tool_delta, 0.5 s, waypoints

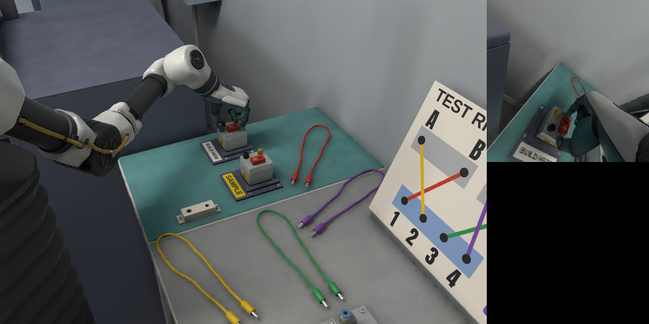R -47 640 994, 0 100 1, 93 -1 36, 26, tips 15 18 124, 15 75 125, 6 43 72, -10 40 63, -21 40 57. Base. Camera 717, -2 61 79, 100 3 0

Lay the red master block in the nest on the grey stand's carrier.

R500501481500500500499t500501500i500500501m500501502r500500503l500500503 B500500500
